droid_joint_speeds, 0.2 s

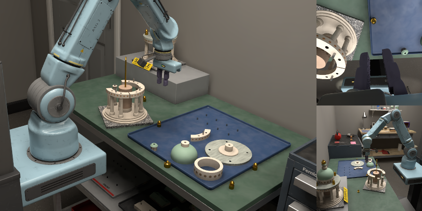R joints 7 26 14 110 -22 53 -11, 521 32 191, -1 1 -100, 15 -99 -1, 19. Torso joints 530. Camera -429 -1001 729, 61 67 -42, 75 -66 5

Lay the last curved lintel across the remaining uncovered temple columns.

[0.46, 0.36, 0.05, -0.12, -0.21, -0.23, -0.99, 0.74, 0.000]
